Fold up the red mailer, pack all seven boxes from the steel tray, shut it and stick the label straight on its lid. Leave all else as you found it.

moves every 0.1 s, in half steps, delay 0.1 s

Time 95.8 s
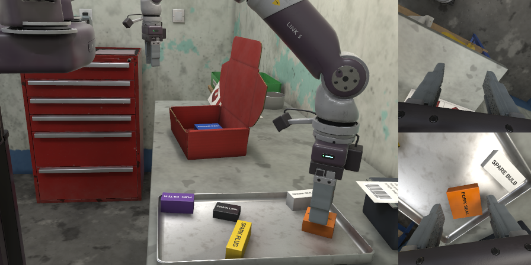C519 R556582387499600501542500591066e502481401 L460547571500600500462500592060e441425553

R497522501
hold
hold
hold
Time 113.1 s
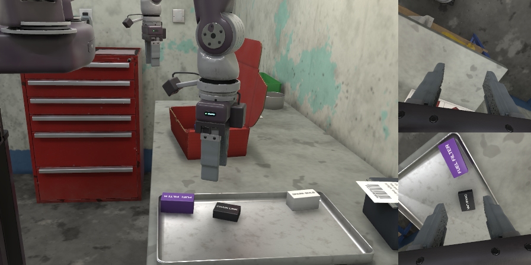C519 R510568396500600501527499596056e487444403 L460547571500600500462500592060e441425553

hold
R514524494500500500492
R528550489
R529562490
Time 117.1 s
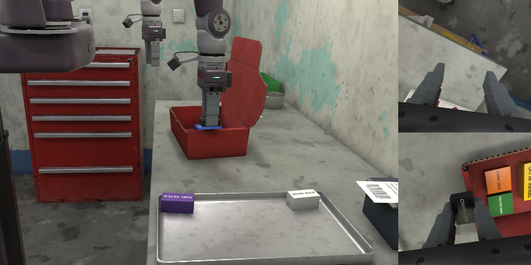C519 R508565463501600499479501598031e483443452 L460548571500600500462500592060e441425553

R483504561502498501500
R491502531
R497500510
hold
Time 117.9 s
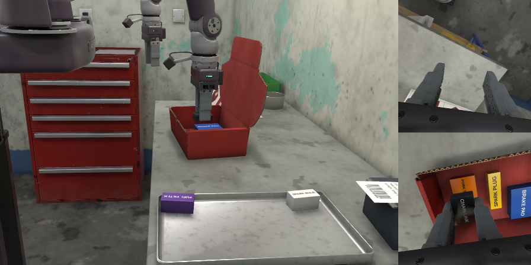C519 R504569478500600500475500597031e481448461 L460548571500600500462500592060e441425553

R499550497
R497532496
R496518498
R496508498
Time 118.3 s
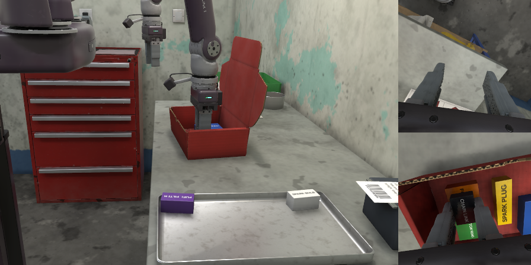C519 R504581478500600500475500597031e485458463 L460548571500600500462500592060e441425553

R499502497500500500514
R499498497500500500510
R499498497
hold
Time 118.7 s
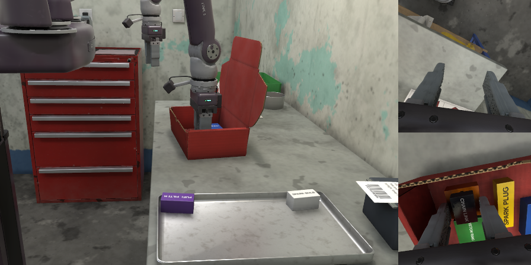C519 R504582478500600500475500597041e485459464 L460548571500600500462500592060e441425553

R499494497
R499468497
R497438496
R499416488
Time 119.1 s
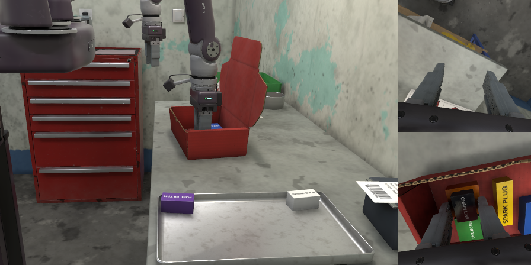C519 R505579478500600500475500597041e484456463 L460548571500600500462500592060e441425553

R503412475
R511434445
R517462417500500500513
R519486402
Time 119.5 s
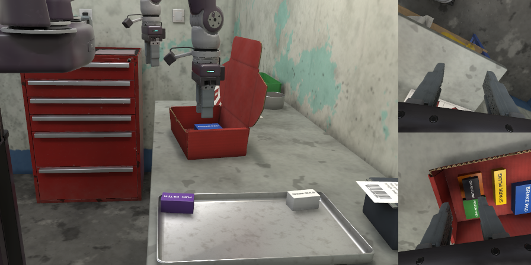C519 R506563472501600500475500597041e480442456 L459548571500600500462500592060e441425553

R522500397499502502500
R520504396497508501500
R516504396498510499500
R505506395498512499500
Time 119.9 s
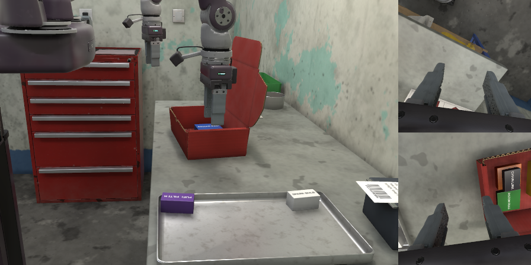C519 R511561451500600501477499597054e484440441 L460548571500600500462500592060e441425553

R489508396497512501500
R466508403497512501500e507496436 Le500502500
R449508410498512499500
R440510414498512499500
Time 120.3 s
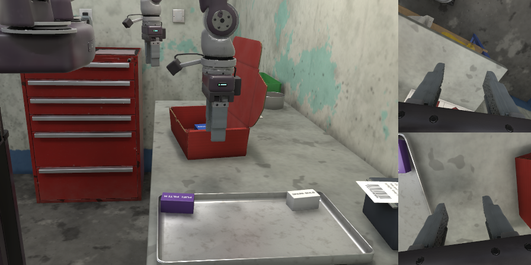C519 R510563429500600501486499599054e487440427 L460548571500600500462500592060e441425553

R437512415500512500500
R434512416500512500500
R435510419497512501500
R444508432499512502500e495504433 Le498500499
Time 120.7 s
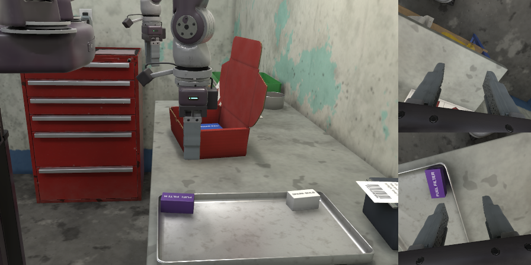C519 R498566410500600501495499600054e484440412 L460548571500600500462500592060e441425553

R458508450500510500500e498504445
R477506475500506500500e497504470
hold
R498498499
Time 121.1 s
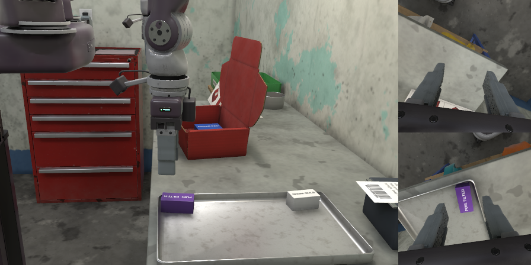C519 R489567399500600500502500600054e483440401 L460547571500600500462500592060e441425552

hold
hold
hold
hold
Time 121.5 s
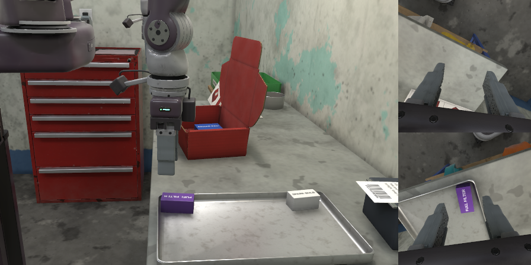C519 R489567399500600500502500600054e483440401 L460548571500600500462500592060e441425553

R515532496500502500492
R531566495
R524568496501502498500
R508554497
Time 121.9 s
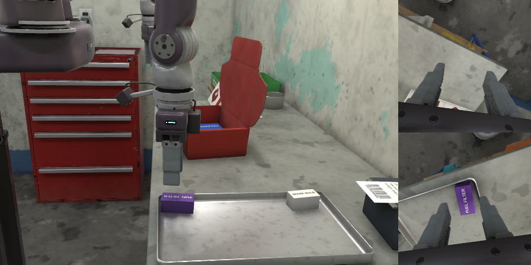C519 R492575398499600500503500600046e487448400 L460548571500600500462500592060e441425553

R501536498499502497500
R497520501
hold
R497500501
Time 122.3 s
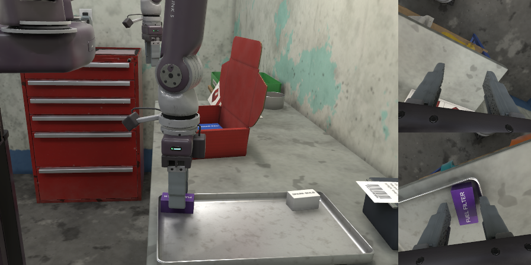C519 R494584398500600500504500600046e490456398 L460547571500600500462500592060e441425552

hold
R498500499500500500460
R498500499500500500460
R498498499500500500469
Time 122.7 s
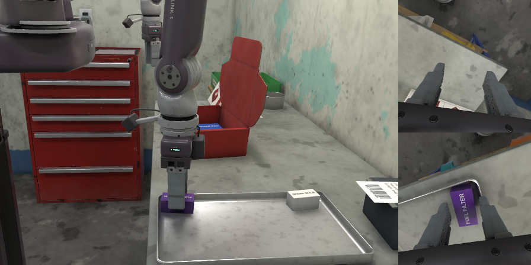C519 R494584398500600500504500600031e491457398 L460548571500600500462500592060e441425553

hold
R500476500
R499438502
R506416514
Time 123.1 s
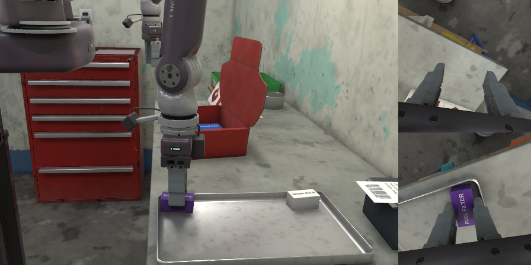C519 R494582398500600500504500600029e490455399 L460548571500600500462500592060e441425552

R521414535
R524434537
R513470520
hold
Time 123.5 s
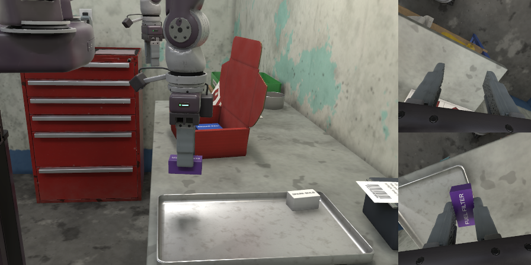C519 R497565404501600500504500600029e484439407 L460548571500600500462500592060e441425552

hold
R496498498
R506492514500498500500
R525482539500494500500
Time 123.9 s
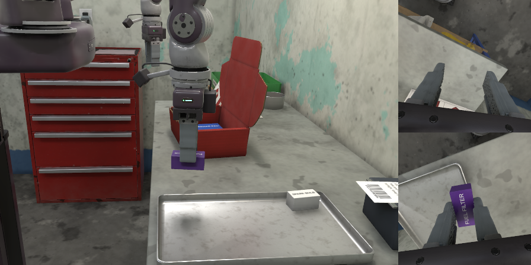C519 R498565404500600500504500600029e484438407 L460547571500600500462500592060e441425552

R544478560500492500500
R556480577500490500500
R561486588500490500500
R562492591503492499500
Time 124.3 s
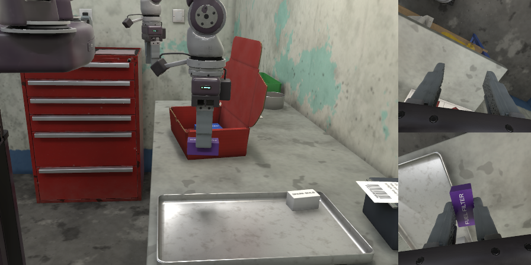C519 R506561416500600499499501600029e486437418 L460548571500600500462500592060e441425552

R551496595503492499500
R537500601503492499500
R521500606503492499500
R504502609503490499500
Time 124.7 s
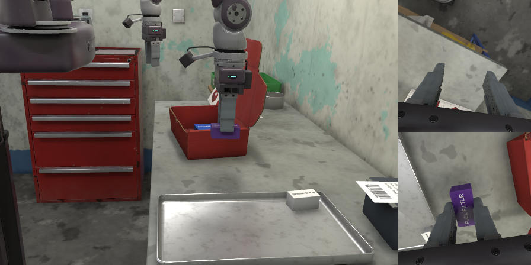C519 R517560438500600499492501600029e488439433 L460548571500600500462500592060e441425552

R492504610503490499500
R488502610503492499500
R486502609503492499500
R484504608503492499500
